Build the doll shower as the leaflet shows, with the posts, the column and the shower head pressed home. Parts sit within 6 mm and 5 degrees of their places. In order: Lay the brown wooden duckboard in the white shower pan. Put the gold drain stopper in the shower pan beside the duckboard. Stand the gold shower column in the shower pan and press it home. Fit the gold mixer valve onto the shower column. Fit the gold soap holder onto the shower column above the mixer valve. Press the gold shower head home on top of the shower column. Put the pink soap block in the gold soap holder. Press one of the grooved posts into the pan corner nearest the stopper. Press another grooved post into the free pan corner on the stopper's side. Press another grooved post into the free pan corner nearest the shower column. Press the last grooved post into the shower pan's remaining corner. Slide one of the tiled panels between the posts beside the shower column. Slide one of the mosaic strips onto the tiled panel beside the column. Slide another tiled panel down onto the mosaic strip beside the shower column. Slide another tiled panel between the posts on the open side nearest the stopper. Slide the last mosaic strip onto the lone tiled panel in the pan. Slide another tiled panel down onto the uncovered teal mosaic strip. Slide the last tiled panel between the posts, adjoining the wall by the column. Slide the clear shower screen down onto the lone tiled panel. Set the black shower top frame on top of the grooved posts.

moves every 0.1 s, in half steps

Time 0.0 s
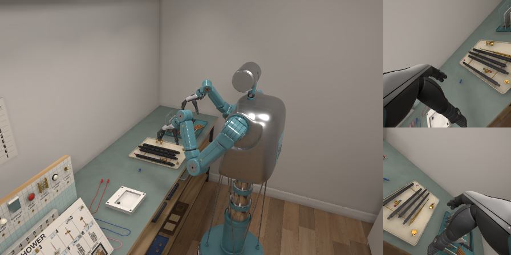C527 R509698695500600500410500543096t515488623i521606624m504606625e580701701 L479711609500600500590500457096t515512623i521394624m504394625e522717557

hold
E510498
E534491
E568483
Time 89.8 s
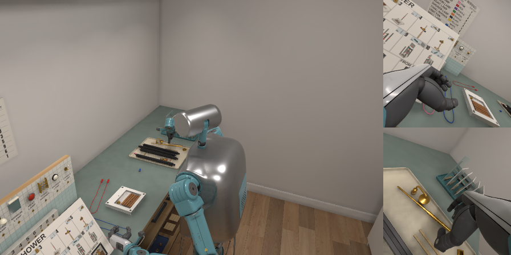C527 R475770710501600499512501599031t516516608i515581615m506543574e539706659 L437755479496526596600500505031t515477625i521430625m504430625e535751436

R500510518t501510497i501491489
R498506512502498501500t501511499i501490496
R499504504t501508499i501490499
Rt501504500i501495500
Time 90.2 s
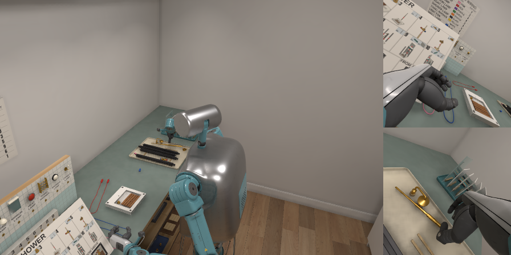C527 R475771712500600500511500599013t517528606i517569608m506543574e538707659 L437755479496526596600500505031t515477625i521430625m504430625e535751436

Rt500497499i501498498m500500499
Rt499492500i500498500m500501500
Rt499498500i500496500m500500501
Rt500502501i500496501m500500501
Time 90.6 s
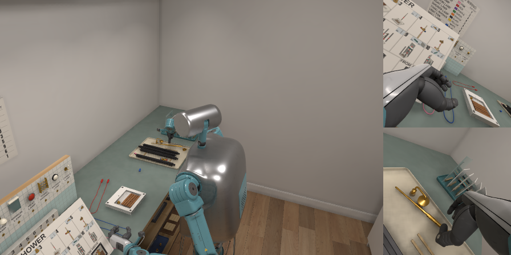C527 R475771712500600500511500599016t517524606i517567608m506544574e538707659 L437755479496526596600500505031t515477625i521430625m504430625e535751436

hold
Rt501504500
Rt501504498i501495498m500500499
Rt500501500i500499500
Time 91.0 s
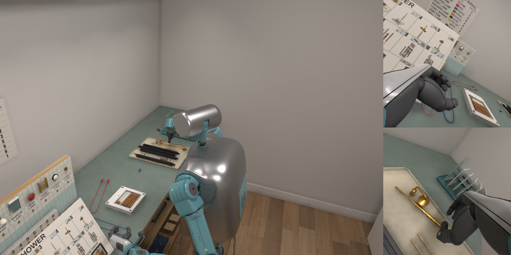C527 R475771712500600500511500599009t518529606i518563607m506543574e538707659 L437755479496526596600500505031t515477625i521430625m504430625e535751436

Rt500501499i500497499
Rt500500501i500502501
Rm500500501
R500506500
R502514501t500501500i499500500
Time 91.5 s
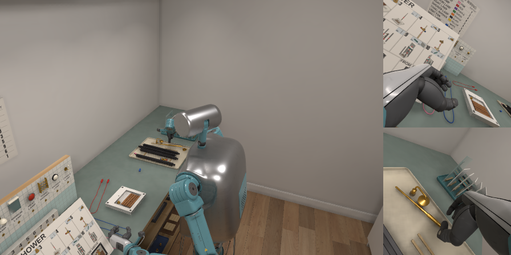C527 R475772712500600500510500599009t518529607i518564608m506543574e538707659 L437755479496526596600500505031t515477625i521430625m504430625e535751436

R500524503i500499500
R500532503
R499528502499500502500
R499518502
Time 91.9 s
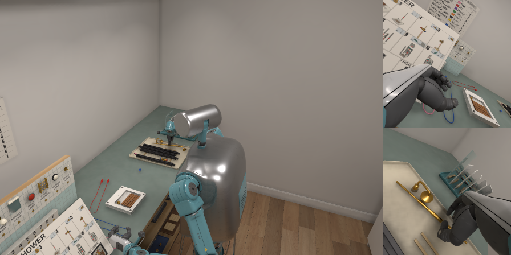C527 R475777712500600500511500599008t518530607i518564608m506543575e537709658 L437755479496526596600500505031t515477625i521430625m504430625e535751436

R500508500
R500504500
hold
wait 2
R500502500
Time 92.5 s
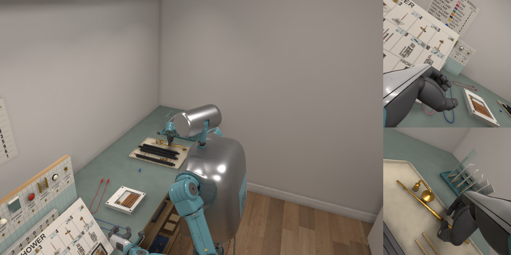C527 R474778712499600499511501599008t518530607i518563608m506543575e537709658 L437755479496526596600500505031t515477625i521430625m504430625e535751436

R500504500
R500506500
R500506500
R500506500
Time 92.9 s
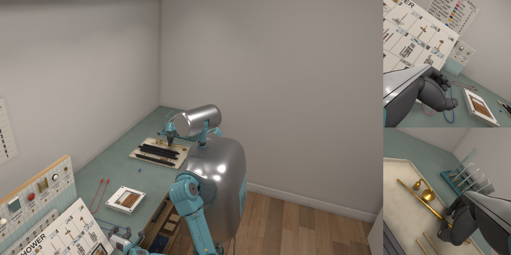C527 R474779712499600499511501599008t518530607i518563608m506543575e536710658 L437755479496526596600500505031t515477625i521430625m504430625e535751436

R500506500
R500506500
R500504500
R500504500
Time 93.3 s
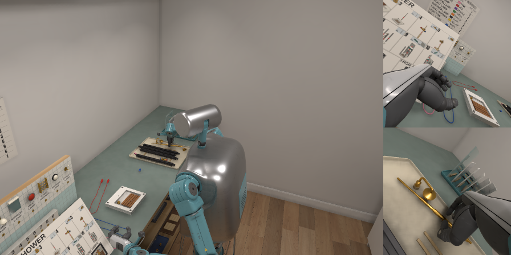C527 R475781712499600499511501599008t518530607i518563608m506543575e536710658 L437755479496526596600500505031t515477625i521430625m504430625e535751436

R500506500
R500506500
R500500500
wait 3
Ri499500500
hold
hold
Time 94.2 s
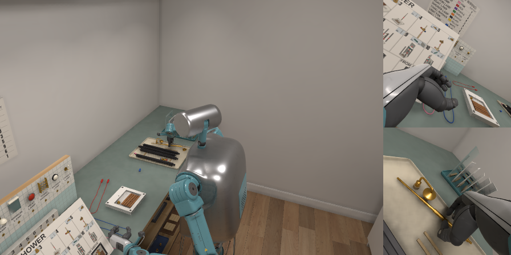C527 R475781712499600500511501599008t518530607i518563608m506543575e536711658 L437755479496526596600500505031t515477625i521430625m504430625e535751436

R500500497
hold
R501502496
R500502494
